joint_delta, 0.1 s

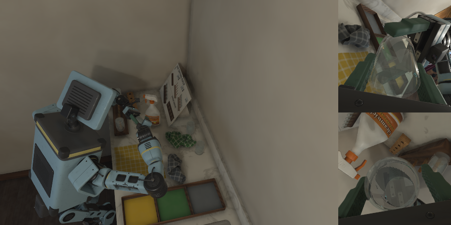R joints 138 61 -104 129 -91 29 141, 473 -103 215, 45 74 -50, -71 -5 -71, 80. L joints 109 32 -84 105 -35 25 -14, 462 -86 220, -7 -99 -14, -71 -5 71, 59. Torso joints 424. Base. Camera -114 -1002 1396, 47 52 -71, 75 -66 1

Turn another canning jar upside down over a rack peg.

R500500500500500500500504 L500500501500500500500494 B500500500
